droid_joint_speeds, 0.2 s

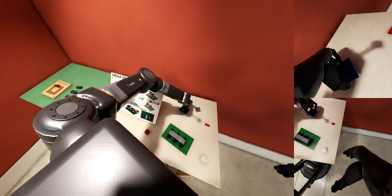R joints 66 80 -65 111 -80 83 -144, 333 -330 302, -57 29 -77, 81 8 -58, 96, tips 15 -12 123, 21 106 124, 4 106 125, -13 107 122, -28 104 102. L joints 70 15 -113 59 51 -36 65, 575 81 31, -8 2 -100, -98 17 8, 24, tips 17 -20 107, 17 -72 108, 7 -45 63, -10 -43 56, -22 -41 51. Torso joints 399. Base. Head 40 52. Camera 50 46 724, 47 40 -79, 64 -77 0

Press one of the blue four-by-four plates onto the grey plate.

[0.00, 0.00, 0.00, 0.00, 0.00, 0.00, 0.00, 0.00, 0.000, 0.000, 0.000, 0.000, 0.000, 0.000, 0.000, 0.000, 0.000, 0.000, 0.000, 0.000, 0.000, 0.000, 0.000, 0.14, 0.17, 0.05, 0.47, -0.15, -0.25, 0.21, 0.91, -0.005, -0.005, -0.005, 0.000, 0.000, 0.000, 0.000, 0.000, 0.000, 0.000, 0.000, 0.000, 0.000, 0.000, 0.000, 0.000, 0.000, 0.000, 0.00, 0.00, 0.00]
